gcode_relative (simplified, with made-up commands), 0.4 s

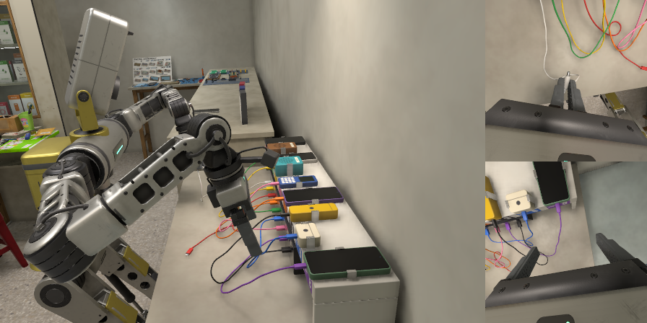R 444 -417 242, 30 -1 -95, -5 -100 -1, 110. L 327 172 151, 24 -11 -97, -41 -91 0, 9. Base. Camera 393 -988 610, 7 93 -37, 99 -10 -6

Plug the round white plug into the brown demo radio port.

T1 G91 G1 X-31.1 Y0.1 Z15.3 A0.0 B-1.9 C0.0 S110.0
T2 G91 G1 X46.5 Y53.9 Z11.8 A-0.2 B-0.2 C7.9 S0.0
